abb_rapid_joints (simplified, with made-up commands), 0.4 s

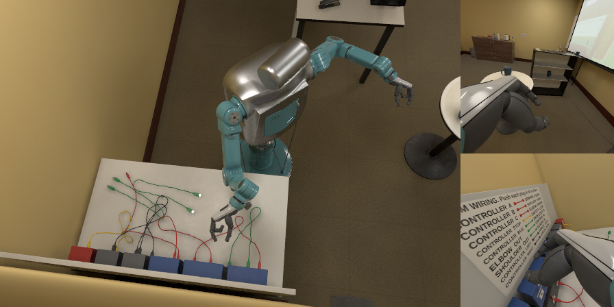R joints 38 21 12 116 -43 -100 100, 469 -560 380, 75 -51 -43, -56 -83 0, 17, tips 15 24 124, 15 69 125, 6 43 74. L joints -33 45 52 120 49 -52 78, 390 557 233, 69 -32 -64, -42 -91 0, 17, tips 15 -25 124, 15 -69 125, 6 -43 74. Torso joints 382. Base. Camera 700 -595 1781, -34 17 -92, 55 84 -4
T_ROB_R: MoveAbsJ [38.4,20.6,12.0,116.2,-43.3,-99.8,100.2], v10, fine, tool0;
T_ROB_R: g_MoveTo 16.9;
T_ROB_R: Set_thumb [14.8,24.5,124.4];
T_ROB_R: Set_index [15.5,69.4,125.4];
T_ROB_R: Set_middle [6.4,43.4,74.0];
T_ROB_L: MoveAbsJ [-33.1,45.4,51.7,119.7,48.5,-52.0,77.5], v10, fine, tool0;
T_ROB_L: g_MoveTo 16.7;
T_ROB_L: Set_thumb [14.9,-24.7,124.4];
T_ROB_L: Set_index [15.2,-69.4,125.4];
T_ROB_L: Set_middle [6.3,-43.4,73.7];
Set_torso [382.1];
Set_base [0.0,0.0,0.0];

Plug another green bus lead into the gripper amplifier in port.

T_ROB_R: MoveAbsJ [38.6,20.4,11.5,116.2,-43.7,-100.0,100.2], v300, fine, tool0;
T_ROB_R: g_MoveTo 16.7;
T_ROB_R: Set_thumb [14.4,24.2,124.3];
T_ROB_R: Set_middle [6.3,43.1,74.2];
T_ROB_L: MoveAbsJ [-33.0,45.6,51.5,119.0,48.8,-51.6,77.3], v200, fine, tool0;
T_ROB_L: g_MoveTo 16.9;
T_ROB_L: Set_thumb [14.4,-24.8,124.7];
T_ROB_L: Set_index [15.1,-69.0,125.4];
T_ROB_L: Set_middle [5.8,-43.5,73.3];
Set_base [-20.1,-44.7,-2.7];
